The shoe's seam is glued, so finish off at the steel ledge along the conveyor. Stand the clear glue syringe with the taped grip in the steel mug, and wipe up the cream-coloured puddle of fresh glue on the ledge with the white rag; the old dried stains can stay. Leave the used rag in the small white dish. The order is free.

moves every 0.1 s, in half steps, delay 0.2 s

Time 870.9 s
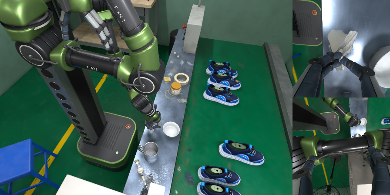C549 R454568369500600500595500470126t500425646i512574647m488574647e500592355 L507727384501600499595499470000t500505642i512494644m488494644e452672467

L465508502
L473508499
L487508495
L503508491
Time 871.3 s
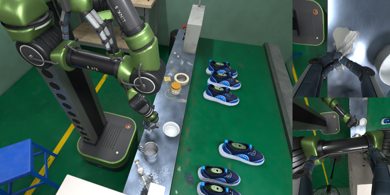C549 R454568369500600500595500470126t500425646i512574647m488574647e500592355 L503727383501600499595499470000t500505642i512494644m488494644e451673468

L511508488
hold
hold
hold
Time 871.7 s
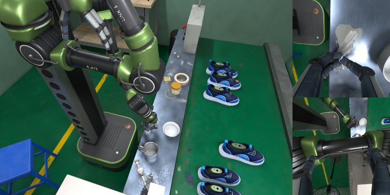C549 R453568369500600500595500470126t500425646i512574647m488574647e500592355 L503727382501600499595499470000t500505642i512494644m488494644e451672466

hold
hold
L503510512
L507510532
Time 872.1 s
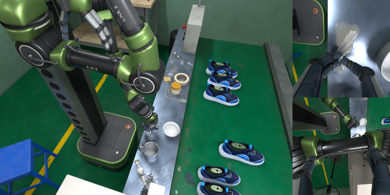C549 R453568369500600500595500470126t500425646i512574647m488574647e500592355 L503727381500600499595499470000t500505642i512494644m488494644e452672466

L509510557
L512512579
L514512592
L519512596
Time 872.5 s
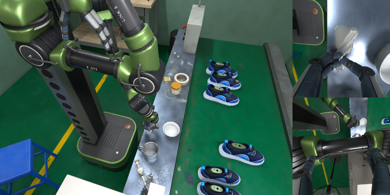C549 R453568368500600500595500470126t500425646i512574647m488574647e500592355 L505727385501600499595499470000t500505642i512494644m488494644e450673471

L523514591
L524514578
L520514547
L509514506
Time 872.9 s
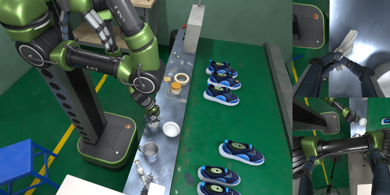C549 R453568369500600500595500470126t500425646i512574647m488574647e500592355 L507727398501600498595499470000t500505642i512494644m488494644e447675479

L499514469
L488514443
L479512432
L472512437
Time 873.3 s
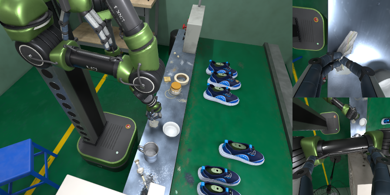C549 R453568369500600500596500470126t500425646i512574647m488574647e500593355 L509727399501600499595499470000t500505641i512494644m488494644e448674477

L484512458
L512512489
L535512527
L542512556
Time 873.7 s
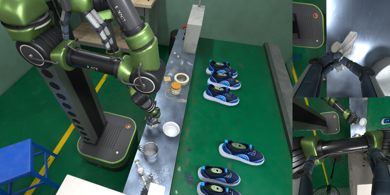C549 R454568369500600500595500470126t500425646i512574647m488574647e500592355 L507727390501600499595499470000t500504641i512494644m488494644e450674472

L539512572
L532512572
L522512548
L510514508
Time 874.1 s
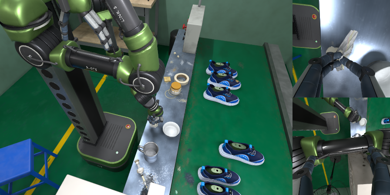C549 R453568368500600500595500470126t500425646i512574647m488574647e499592355 L513727396501600499595499470000t500504641i512494644m488494644e449674476

L496514469
L487514441
L479512432
L472512437
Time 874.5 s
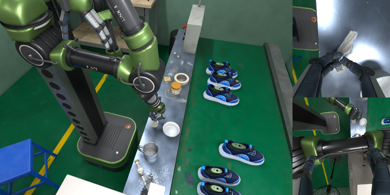C549 R453568369500600500596500470126t500425646i512574647m488574647e500592355 L514727396501600499595499470000t500504641i512494644m488494644e451674474

L468512464
L466512506
L473512545
L490512574
